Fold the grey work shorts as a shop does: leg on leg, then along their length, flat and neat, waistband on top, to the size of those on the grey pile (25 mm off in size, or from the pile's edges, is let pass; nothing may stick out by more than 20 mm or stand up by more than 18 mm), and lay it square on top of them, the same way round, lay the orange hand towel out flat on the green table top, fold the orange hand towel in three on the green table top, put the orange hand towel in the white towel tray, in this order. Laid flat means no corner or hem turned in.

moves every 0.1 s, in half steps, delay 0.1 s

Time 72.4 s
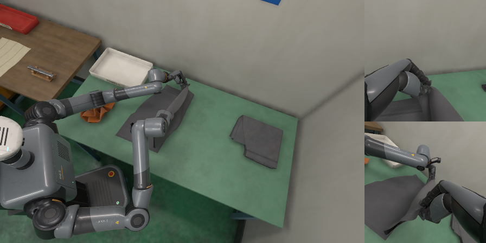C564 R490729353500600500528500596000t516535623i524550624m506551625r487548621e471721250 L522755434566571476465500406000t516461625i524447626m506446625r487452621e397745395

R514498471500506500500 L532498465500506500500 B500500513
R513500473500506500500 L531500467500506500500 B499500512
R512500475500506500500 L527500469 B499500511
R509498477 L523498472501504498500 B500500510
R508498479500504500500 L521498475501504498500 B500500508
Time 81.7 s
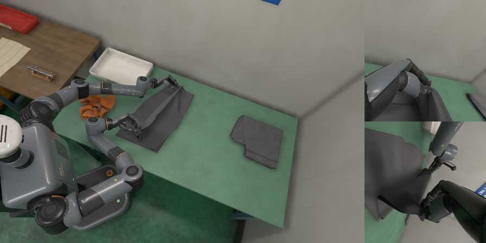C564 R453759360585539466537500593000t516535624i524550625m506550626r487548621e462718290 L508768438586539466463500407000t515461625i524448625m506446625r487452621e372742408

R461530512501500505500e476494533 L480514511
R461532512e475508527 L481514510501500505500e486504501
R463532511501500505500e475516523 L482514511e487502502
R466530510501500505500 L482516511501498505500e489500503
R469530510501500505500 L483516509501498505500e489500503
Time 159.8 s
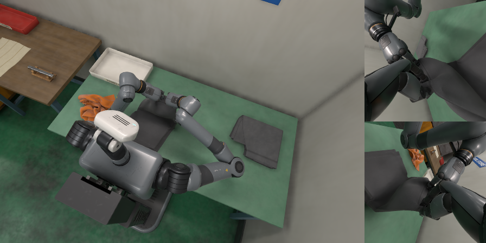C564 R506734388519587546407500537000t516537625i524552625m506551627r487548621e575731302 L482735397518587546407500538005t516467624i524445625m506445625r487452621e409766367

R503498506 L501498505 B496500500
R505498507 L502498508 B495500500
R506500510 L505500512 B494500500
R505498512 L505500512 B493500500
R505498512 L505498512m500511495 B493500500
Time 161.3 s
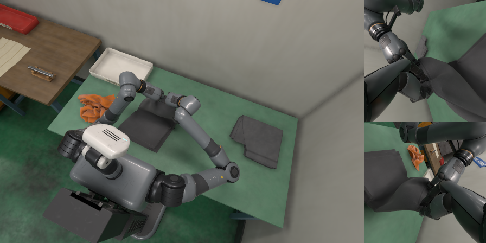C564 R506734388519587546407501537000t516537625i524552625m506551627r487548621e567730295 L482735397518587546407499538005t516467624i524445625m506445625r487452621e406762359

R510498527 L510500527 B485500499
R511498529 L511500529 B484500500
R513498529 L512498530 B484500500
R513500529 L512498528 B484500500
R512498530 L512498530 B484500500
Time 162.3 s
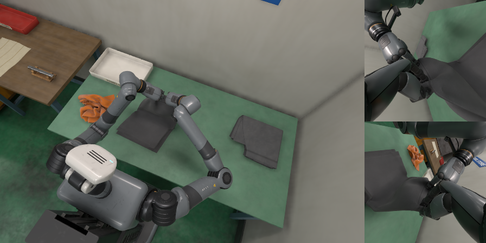C564 R506734388519587546407501538000t516537625i524552625m506551627r487548621e556727288 L482735397518587546408499538005t516467624i524445625m506445625r487452621e403755350

R514498531 L513500533 B482500499
R514498531 L512498530 B483500499
R512496530 L512498530 B483500500
R514500531 L513500533 B483500500
R513500533 L513500533e517486507 B483500500
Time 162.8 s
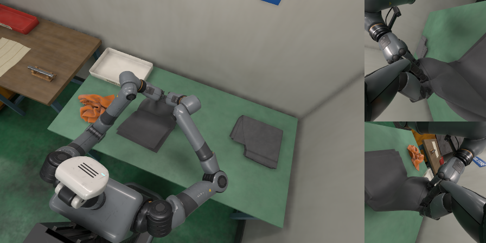C564 R506734388519587546407501538000t516537625i524552625m506551627r487548621e550726284 L482735397518587546408499538005t516467624i524445625m506445625r487452621e402750345

R512498530 L512498530 B483500500
R513498529 L513498529 B483500500
R512498528 L512498528 B483500500
R512498530 L512498528 B484500500
R512498528 L512500528 B485500500
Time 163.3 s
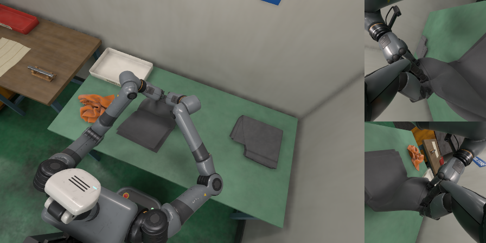C564 R506734388519587546407501538000t516537625i524552625m506551627r487548621e544723281 L482735397518587546408499538005t516467624i524445625m506445625r487452621e402746340

R512500528 L512500528 B485500500
R513500526 L510500527 B485500499
R511500525 L511498525 B486500499
R509498524 L509498524 B486500500
R509498524 L510498522 B487500500
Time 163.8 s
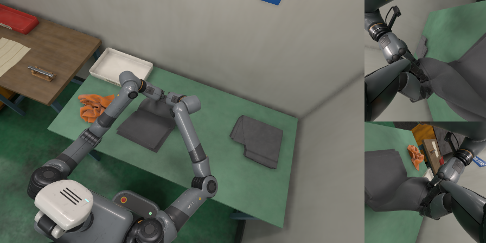C564 R507734388519587546407501538000t516537625i524552625m506551627r487548621e537721278 L483735397518587546408499538005t516467624i524445625m506445625r487452621e402741335

R508500521 L510498522 B487500500
R508498521 L508498521 B488500500
R510498519 L508500518 B489500500
R508498518 L508498518 B490500500
R506500517 L508498518 B491500500
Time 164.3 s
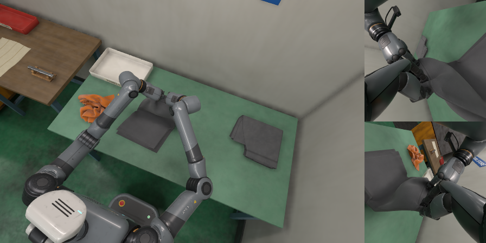C564 R507734388519587546407501538000t516537625i524552625m506551627r487548621e532719277 L483735397518587546408499538005t516467624i524445625m506445625r487452621e402736331

R507500516 L505500515 B492500500
R506498513 L506500513 B492500500
R505498512 L505500512 B493500500
R504498509 L504498509 B494500500
R504498509 L504496509 B494500500
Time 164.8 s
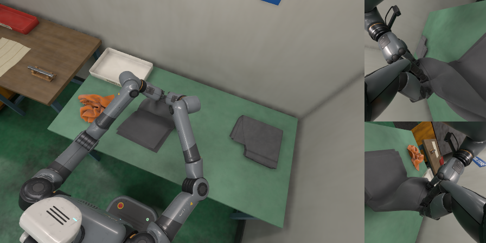C564 R507734388519587546407501538000t516537625i524552625m506551627r487548621e528717276 L483735397518587546408499538005t516467624i524445625m506445625r487452621e402733329

R504500509 L504500509 B495500500
R503500506 B497500500
R502498504 L501498503 B498500500
hold
L502498501 B499500500
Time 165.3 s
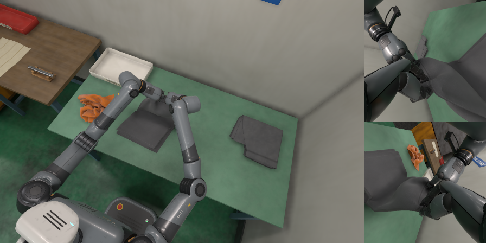C564 R507734388519587546408501538000t516537625i524552625m506551627r487548621e526716275 L482735397518587546408499538005t516467624i524445625m506445625r487452621e402732327

hold
hold
R500500500 L498500499
L500500500498500499500
hold
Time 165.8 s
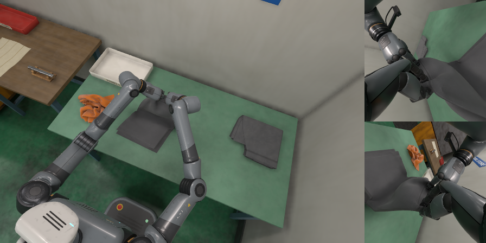C564 R507734388519587546408501538000t516537625i524552625m506551627r487548621e526716275 L483735397518587546408499538005t516467624i524445625m506445625r487452621e402731327

hold
hold
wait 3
R499498497503500499500 L499496497503500499500
R497494494505500499500 L497494494505500499500
R496494491506500497500 L495492493506500497500
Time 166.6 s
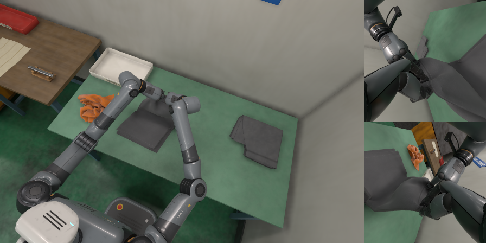C564 R506733387520585548407501538000t516537625i524552625m506551627r487548621e527717274 L482734397520586548408500538005t516467624i524445625m506445625r487452621e401732327

R496492491506500497500 L495492493506500497500
R496494491508500498500 L495492493508500498500
R498494492509500496500 L496492491509500496500
R496494491509500496500 L494492490511500497500
R494494487511500497500 L493492489511500497500
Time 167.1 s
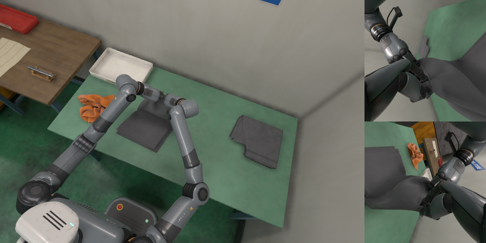C564 R505732386523581554407501538000t516537625i524552625m506551627r487548621e530720271 L481732395522581554408500538005t516467624i524445625m506445625r487452621e398737326

R493494484514500496500 L494494487512500495500
R493496484515500495500 L493494484515500495500
R492496482516500493500 L492494482517498494500
R490498481516500493500 L490496481517498494500
R490500478517500494500 L490496478517500494500
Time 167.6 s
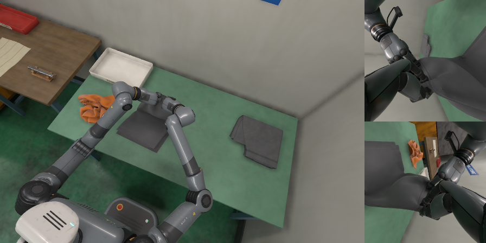C564 R503730381527570566407500538000t516537625i524552625m506551627r487548621e534725264 L479731390526571566407500537005t516467624i524445625m506445625r487452621e394745322

R491502476520500493500 L488498477518500492500
R487502474521498492500 L487502474521500492500
R487506471521500492500 L487506471523500493500
R486510469524500491500 L486510469523500493500
R487516467524500491500 L486516469524500491500
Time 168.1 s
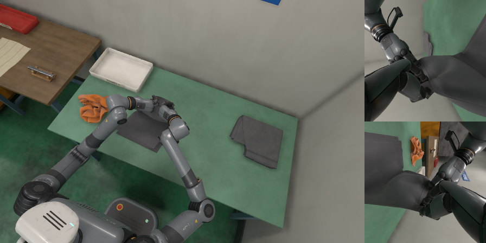C564 R500732374532553579407500537000t516537625i524552625m506552627r487548621e537734253 L476732383532554578407500537005t516467624i524445625m506445625r487452621e386756314

R487524467524500491500 L485524466524500491500
R485528466524500491500 L484530463524500491500
R483532465524500491500 L483532462524500491500e467548434
R483534462524500491500 L483534462526500492500e467544430
R484534463524502491500 L484534463523500493500e466536431
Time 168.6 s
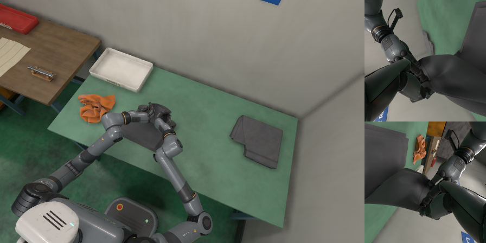C564 R495739365535532588407500537000t516537625i524552625m506552627r487548621e535748240 L471739374535532588407500537005t516467624i524445625m506445625r487452621e376768298

R484534463521502492500 L484536463520500493500t504469487e465530433
R483534465518500492500 L483534465517500494500e467524437
R487534467515500495500 L483532465515500495500e470520441
R486534469512500495500 L487534467512500495500e472514444
R488534470510502494500 L486534469511500497500e473510447
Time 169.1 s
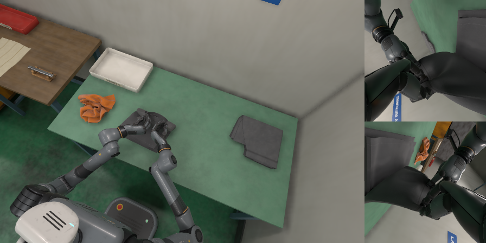C564 R491747356536518591407500537000t516537625i524552625m506552627r487548621e526761226 L468747366537518591407500537005t516467624i524445625m506445625r487452621e367775281

R488532472509502496500 L487532471511500497500e475508451
R487532474509500496500 L488532472509500496500e478506455
R489530475509500496500 L489530475508500498500e480504458
R492528479506500497500 L490528478508500498500e482500464
R493524480505500499500 L490524481505500499500e484500468
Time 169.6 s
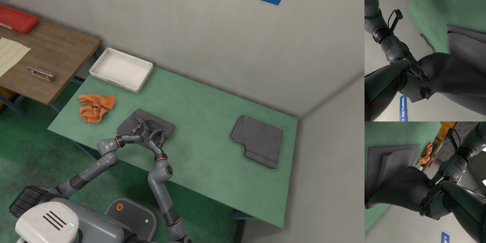C564 R488755350537509592407500537000t515537625i524552625m506552627r487548621e518768215 L464754359537509593407500537005t516467624i524445625m506445625r487452621e361776270

R492522482505500499500 L492524482505500499500e485500470
R493520484505502499500 L494520483e486498476
R495518485504502498500 L493518484504500498500e487498479
R495516488504500498500 L494516487504500498500e489498480
R495514488504500498500 L494516490504500500500e491498483
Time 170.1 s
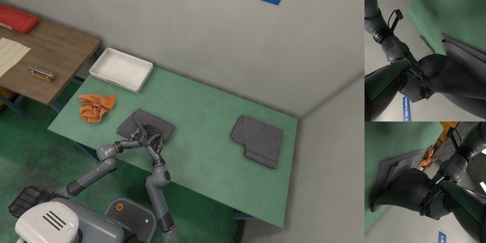C564 R486760345537505593407500537000t515537625i524552625m506552627r487548621e511771209 L462760355537505593407500537005t516467624i524445625m506445625r487452621e358776263

R497508494503500499500 L497510494503500499500e494498490
Le498500496
R500500500
hold
hold
R499502497 L498502496
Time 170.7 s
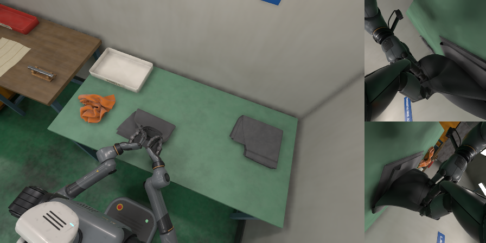C564 R486761344537503593407500537000t515537625i524552625m506552627r487548621e509772207 L462761354537503593407500537005t516467624i524445625m506445625r487452621e357775262

R497506494 L497504494
R496508491 L495508493
R496508491 L494508490
R495510488 L493512489
R494512487 L493512489
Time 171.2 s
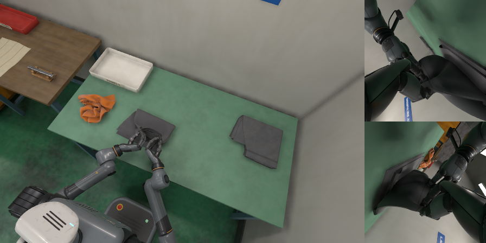C564 R485764342537503593407500537000t515537625i524552625m506552627r487548621e508772204 L461764351537503593407500537005t516467624i524445625m506445625r487452621e355775259

R491514483 L492516486
R492518482 L489518482
R490520481 L488520481
R490524478 L489522480499502502500
R490526478 L489526480
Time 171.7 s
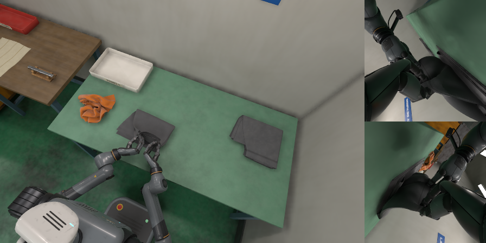C564 R482768337537504593407500537000t515537625i524552625m506552627r487548621e503773198 L458768347538504593407500538005t516467624i524445625m506445625r487452621e351773255

R490526478 L487526479
R488526477 L487526479
R489528475 L487528479
R490528478497500501500 L489528480499500502500
R490526481 L490526481
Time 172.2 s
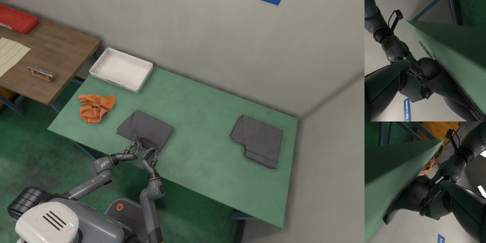C564 R479776331537504593407500537000t515537625i524552625m506552627r487548621e497773191 L455776342538504592408500538005t516467624i524445625m506445625r487452621e347771249

R492524482497500501500 L491524483497500501500
R494522483 L490520485
R494518487 L492518486497498501500
R495516488497502501500 L493516489
R496514491 L493514492
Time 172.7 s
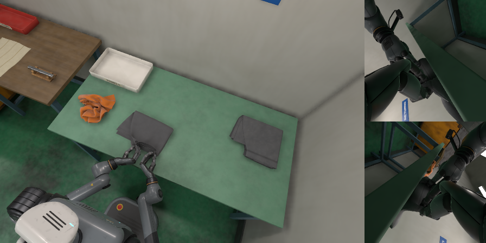C564 R477782327537506593407500538000t515537625i524552625m506552627r487548621e493772187 L453781338537506593407500537005t516467624i524445625m506445625r487452621e345769245

R496512491 L495512493499500502500
R498510492 L497510494
R499508495 L497508494
hold
R501502498 L498502499
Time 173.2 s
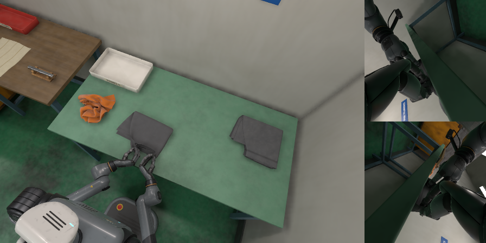C564 R476784325537507592407500538000t515537625i524552625m506552627r487548621e491772186 L452783336537507592407500538005t516467624i524445625m506445625r487452621e345769244

hold
hold
R502502501i499483492 L497502501500500500500i499517492m500511495
R503504499t504521491i499492496m500497496r499508501 L496504502501500498500t503481493i499508496m500503497r499493501
Rt502496499i501512501m500514499r498518501 L496506502t501502499i501490500m500489499r498480502
R504502498503500499500t501481500i502524501m500524499r498526500 L496504502503500499500t500518500i502478500m500484499r497470502
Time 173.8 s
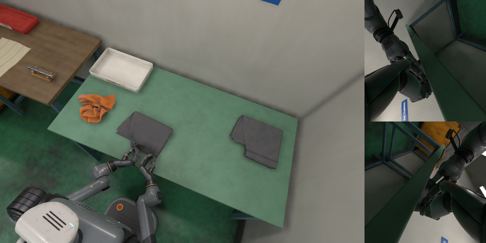C564 R476784325538507592407500538001t516539624i524556625m506556625r487556622e491772185 L452784336538506592407500538008t516466623i525441625m506441625r487444622e344769245

R504504498t501475500i502519500m500522500r498519500 L496504500t500521501m500480500r498478500
R501504498503500499500i501515498m500514499r499509499 L496502500503500499500t501518500i501486499m500485500r499491498
R501502498t500492499i501506498m500505499r499506499 L495502501t501506499i500496499m500493500r500497498
R499502497m500504499 L496502500503500499500t500500499i500499500m500495500
R499502495501500498500i500501500 L493500496t500498500
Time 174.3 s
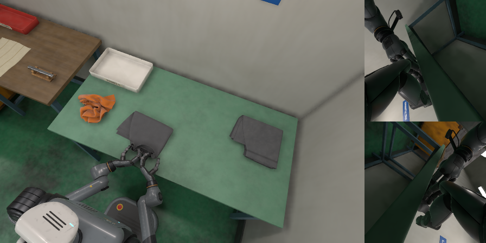C564 R477785324537504593407500537046t517515623i526578624m506577624r485577621e490771185 L450785337538504592407500538047t517485623i526422625m506422624r485422621e342768245

R498500492m500503500 L491500495
R500498488 L491498492
R499498486m500501500 L487500490
R499500481m500499500 L485500486m500501500
R499500478 L486498485
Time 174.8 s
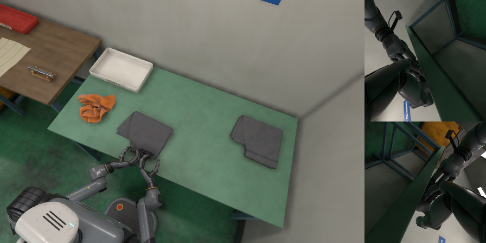C564 R477785321537504593407500537047t517515623i526578624m506579624r485578621e489770181 L447785334538504592407500538046t517484623i526422625m506420624r485422621e340766243

R499500478499500502500 L485498482498500499500
R499498478 L485498482497500501500m500501500
R500494477497500501500 L483496481497500501500
R499492474495500501500 L484492479496500502500
R497490473495500501500 L484490477495500501500
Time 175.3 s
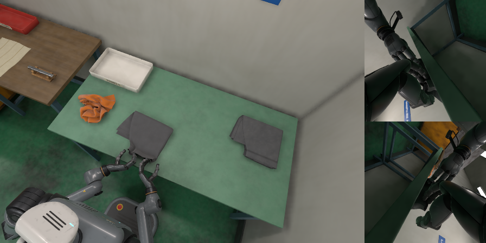C564 R476784314537507593407500537047t517515623i526578624m506578624r485578621e489767175 L442784329538507592407500538046t517484623i526422625m506422624r485422621e336762238

R496488475496500502500 L485486478495500501500
R498486480496500502500 L487486483495500501500
R499484486495500501500 L488486488496500502500
R501482491492500502500 L492484493494500503500
R501482494491500504500 L495480497491498504500
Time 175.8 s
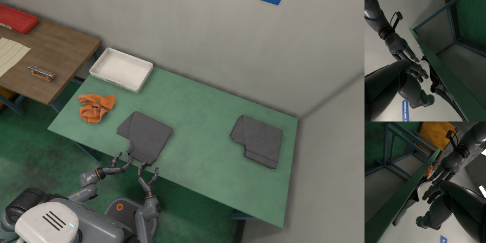C564 R476780309537513592407500537047t517515623i526578624m506578624r485578621e492763171 L439780325538513592407500538046t517484623i526422625m506422624r485422621e332757235

R502480497490500506500 L497478498488498505500
R501478498488500505500 L497478498488500505500
R501474498488500505500 L496476500488502505500
R503474499489500503500 L496474500489500503500e486496515
R503472499491500504500 L496474502491500504500e474490536
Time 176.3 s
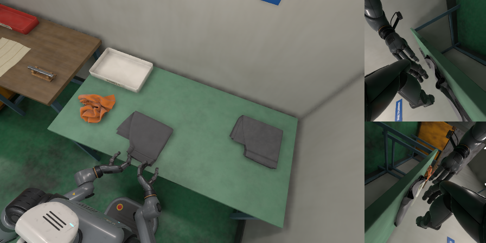C564 R476775309536523590407500537047t517515623i526578624m506578624r485578621e502761172 L438775325537523590407500538046t517484623i526422625m506422624r485422621e330756236

R503472499491500504500 L499472502491500504500e459482562
R502472501491500504500 L499472502491500504500e448470585
R502474501491500504500 L499474502492498502500e451464592
R502484501e530494513 L499482502e470474559
Re517496507 L500492500498500499500e490490522
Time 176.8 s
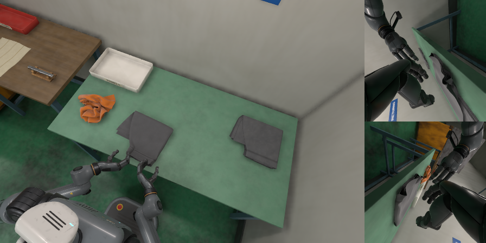C564 R477768309536531588407500537047t517515623i526578624m506578624r485578621e510759176 L437768325535531588407500537046t517484623i526422625m506422624r485422621e319749255

L501498498
R501498498
hold
Le495492513
Le488484528
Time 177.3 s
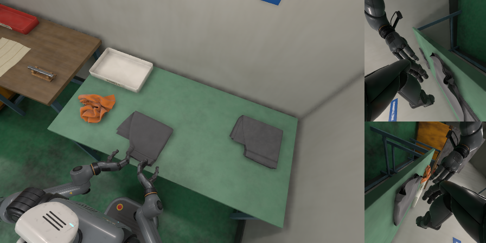C564 R477768309536531588407500537047t517515623i526578624m506578624r485578621e511759176 L437768325536531588407500537046t517484623i526422625m506422624r485422621e319748256

Le487482534
Le486480536
Le488478537
Le488476540
Le489474542
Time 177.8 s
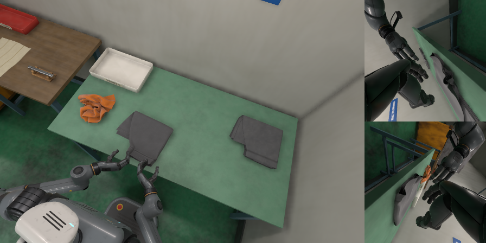C564 R477768309536531588407500537047t517515623i526578624m506578624r485578621e511759176 L438768325536531588407500537046t517484623i526422625m506422624r485422621e315743266

Le490470545
Le491466548
Le494464550
L501500503e497462554
L501498503e499458557
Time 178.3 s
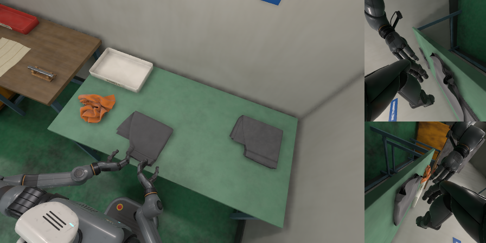C564 R477768309536531588407500537047t517515623i526578624m506578624r485578621e511759176 L438768325536531588407500538046t517484623i526422625m506422624r485422621e313734279

Le501454558
Le504452556
Le509456552
Le511458548
Le513464542
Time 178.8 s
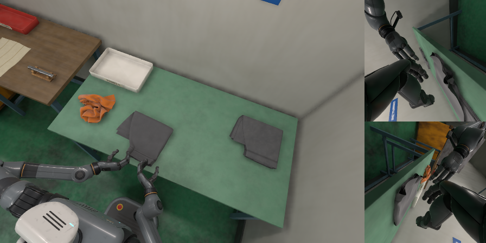C564 R477768309536531588407500537047t517515623i526578624m506578624r485578621e511759176 L438768325536531588407500538046t517484623i526422625m506422624r485422621e315722293

Le515466539
Le515464539
L499498502500500500500e516468532
Le517470531
Rt500499500i500501500m500501500r500501500 Lt500501500m500499500r500499500e516474528
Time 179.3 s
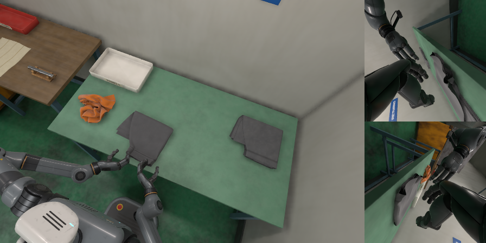C564 R477768309536531588407500537047t517515623i526578624m506578624r485578621e511759176 L437768325536531588407500538046t517484623i526422625m506422624r485422621e319713303

R499500502497498501500t500494500i501506500m500506500r499507500 L502498501497500501500t500506500i501494500m500494500r499494500e512482519
R498498503494498503500t500489500i501512500m500511500r499512500e541488521 L501498503495500501500t500512500i501488500m500488500r499488500e506486510
R497496505491500504500t500490500m500510500e565478536 L500498504492500502500
R500496504491500504500e576468544 L501498505491500504500
R496496507489498503500e591454558 L503496506490500506500
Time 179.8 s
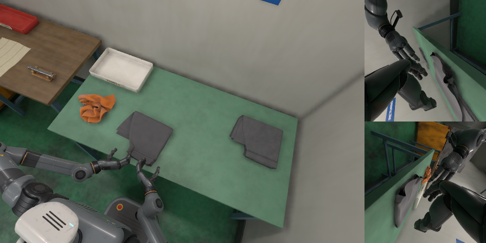C564 R477768310534538586407500537069t517504623i528590624m506590624r484590621e522755182 L438768326535537586407500538069t517496623i527410625m506410624r484410621e321709305

R496496507488498505500e604430577 L503496506488498505500
R489494507488496505500e607408595 L503496506488500505500e507480508
R484498507488496505500e599388609 L504496505488502505500e513466517
R500498507486500504500e581370603 L502496508488500505500e518454520
R512498507486502504500e559370590 L500496507489498503500e522454526
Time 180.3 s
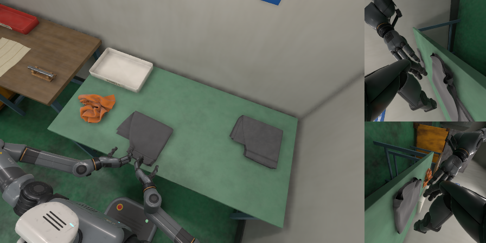C564 R476767311532548582407501536070t517504623i528590624m506590624r484590621e548730207 L438768327533548581407500537069t517496623i527410625m506410624r484410621e323702309

R509498505488502505500e535382578 L500496507489498503500e521454519
R504498505488500505500e518402564 L501496505489500503500e517458515
R500496507488500505500e509418552 L501496505488500505500e513464510
R499496509483500506500e502418552 L502496508484498507500e512468507
R500496512477498507500e496418546 L503496511479498508500e510466503
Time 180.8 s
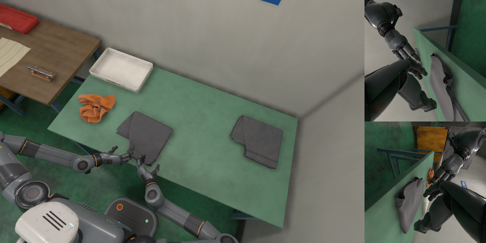C564 R477767313531557576407501537070t517504623i528590624m506590624r484590621e553704224 L439767329530558576407500537069t517496623i527410625m506410624r484410621e328691312

R501494514474498508500e493428535 L504494514476500509500e507468500
R501494514472500509500 L505494515473500510500
R499494513469500510500 L506496513471500511500
R499496513469498510500 L507496511470500512500
R499498513468498511500 L507496511468498511500
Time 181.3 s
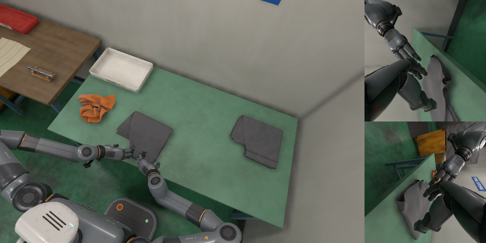C564 R477767316525577558407503536070t517504623i528590624m506590624r484590621e551689232 L440767332523578559407499537069t517496623i527410625m506410624r484410621e331683313

R499500513466500510500 L508498509468498511500
R497502512467500509500 L507502508469498514500
R498506511467500509500 L506504510470496515500
R501510510470500508500 L507506511473496514500
R501510510473502507500 L507510508475496511500
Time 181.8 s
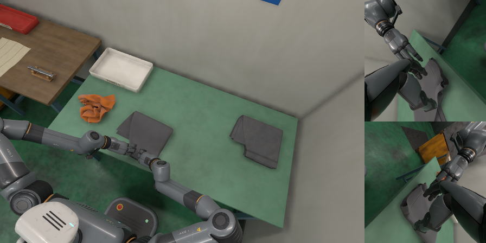C564 R477768318516593533406504534070t517504623i528590624m506590624r484590621e543671244 L441768334510593535406497535069t517496623i527410625m506410624r484410621e344668318

R499512509474502508500 L506514506476496509500
R498512511478502506500 L504512505481496510500
R499510513481502505500e437458549 L502508504486498508500e548470505
R496504511486500508500e477498528 L501506505490498506500e522492506
R500508500488498505500e512526512 L502506501491498504500
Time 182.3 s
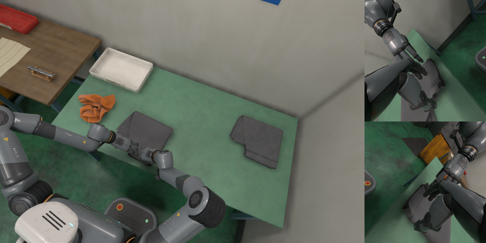C564 R476771321509599514406504534070t517504623i528590624m506590624r484590621e528658256 L442772335503598520406496533069t517496623i527410625m506410624r484410621e356661320

R505512499488500500500e517528507 L503508499491498504500
R505512499488500500500 L502508501490498506500
R501510503488500505500 L501508503490498506500
R498512503485500505500 L500510504487498506500
R500514504484500504500 L503512502484500507500
